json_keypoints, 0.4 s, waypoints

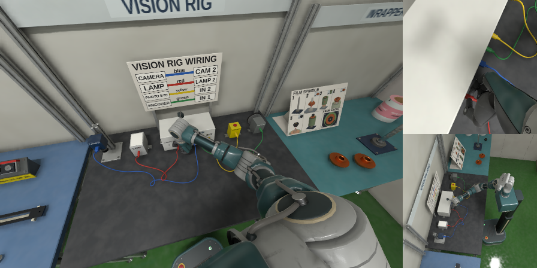R 590 -135 41, 38 51 -77, -24 -75 -61, 1, tips 17 35 106, 19 56 108, 6 45 63, -10 43 56, -22 42 51. Base. Camera 121 -39 713, 57 -30 -77, -47 -88 0
{"arm": {"points": [544.3, -196.3, 134.1, 592.7, -127.7, 47.7, 587.8, -143.2, 35.1], "thumb": [17.4, 35.1, 106.1], "index": [18.7, 56.1, 108.2], "middle": [6.2, 45.2, 62.9], "ring": [-9.9, 42.8, 55.8], "little": [-21.8, 42.1, 50.9]}, "base": [0.0, 0.0, 0.000]}

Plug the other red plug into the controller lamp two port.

{"arm": {"points": [547.2, -197.1, 135.4, 596.7, -129.1, 49.1, 591.9, -144.7, 36.5], "thumb": [20.4, 50.3, 97.0], "index": [21.7, 41.2, 97.9], "middle": [6.2, 45.3, 62.9], "ring": [-10.1, 43.1, 55.8], "little": [-21.4, 42.1, 51.0]}, "base": [0.5, -0.1, 0.000]}
